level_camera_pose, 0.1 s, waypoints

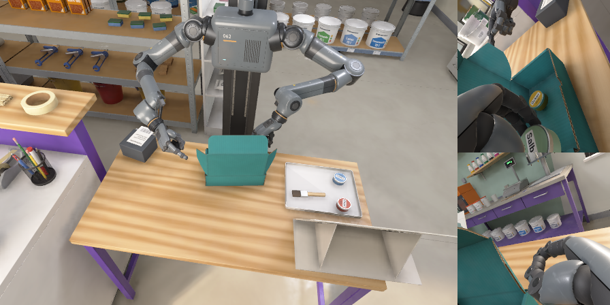R -141 790 759, 88 48 -3, -6 6 -100, 0, tips 35 77 94, 30 110 121, 6 41 65, -13 38 60. L 169 830 810, 6 98 -18, 94 1 34, 45, tips 17 -15 124, 26 -76 125, 6 -76 124, -13 -42 57. Base. Camera 1752, 3 73 68, 100 -3 0
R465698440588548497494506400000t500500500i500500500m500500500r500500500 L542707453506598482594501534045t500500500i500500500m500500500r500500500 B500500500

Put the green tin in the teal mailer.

R465698440588547497493505400000i500499500 L528708443506598482593501537031t501483497i499508499m500508498
